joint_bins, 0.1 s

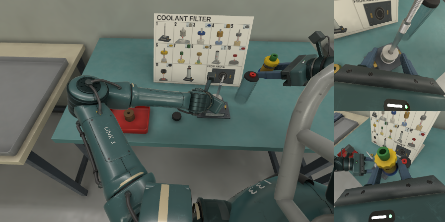R joints 83 52 -67 116 -104 54 20, 520 -90 1083, 57 60 -56, 72 -69 1, 43. L joints 101 39 -116 115 -140 37 70, 520 46 926, 61 -47 -64, -61 -80 0, 64. Torso joints 348. Base. Camera 34 207 1483, 60 4 -80, 6 -100 0

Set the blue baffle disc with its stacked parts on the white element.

128 127 128 128 128 128 129 78 136 130 124 134 134 133 133 149 127 128 128 128
